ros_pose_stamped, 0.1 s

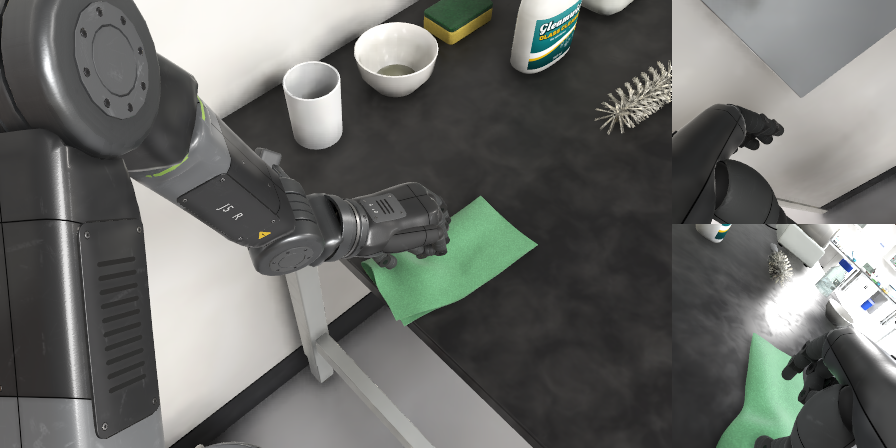R 228 -658 942, -7 -29 -95, -21 -93 30, 38, tips 15 10 124, 15 83 125, 6 44 74, -10 41 66, -21 39 59. L 365 -64 1104, 0 0 -100, -100 0 0, 96, tips 15 12 123, 21 -106 124, 4 -106 125, -13 -107 122, -28 -104 102. Camera -96 -331 1605, 49 -33 -80, -64 -77 -7
right_pose: {position: {x: 0.2276, y: -0.6582, z: 0.9421}, orientation: {x: 0.982, y: -0.112, z: -0.019, w: 0.150}}
right_gripper: {position: 0.0380}
right_thumb: {thumb_x: 0.0148, thumb_y: 0.0104, thumb_z: 0.1244}
right_index: {index_x: 0.0151, index_y: 0.0830, index_z: 0.1255}
right_middle: {middle_x: 0.0065, middle_y: 0.0438, middle_z: 0.0744}
right_ring: {ring_x: -0.0097, ring_y: 0.0406, ring_z: 0.0657}
right_little: {little_x: -0.0215, little_y: 0.0391, little_z: 0.0592}
left_pose: {position: {x: 0.3646, y: -0.0640, z: 1.1044}, orientation: {x: -0.708, y: 0.706, z: 0.001, w: 0.000}}
left_gripper: {position: 0.0960}
left_thumb: {thumb_x: 0.0150, thumb_y: 0.0120, thumb_z: 0.1231}
left_index: {index_x: 0.0211, index_y: -0.1056, index_z: 0.1242}
left_middle: {middle_x: 0.0040, middle_y: -0.1062, middle_z: 0.1253}
left_ring: {ring_x: -0.0126, ring_y: -0.1069, ring_z: 0.1215}
left_little: {little_x: -0.0282, little_y: -0.1043, little_z: 0.1022}

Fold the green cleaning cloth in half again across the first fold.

right_pose: {position: {x: 0.2304, y: -0.6647, z: 0.9287}, orientation: {x: 0.980, y: -0.121, z: -0.019, w: 0.156}}
right_thumb: {thumb_x: 0.0149, thumb_y: 0.0107, thumb_z: 0.1244}
right_index: {index_x: 0.0151, index_y: 0.0834, index_z: 0.1254}
right_middle: {middle_x: 0.0065, middle_y: 0.0438, middle_z: 0.0745}
right_ring: {ring_x: -0.0098, ring_y: 0.0406, ring_z: 0.0650}
right_little: {little_x: -0.0212, little_y: 0.0391, little_z: 0.0587}
left_pose: {position: {x: 0.3644, y: -0.0640, z: 1.1048}, orientation: {x: -0.708, y: 0.706, z: 0.000, w: 0.000}}
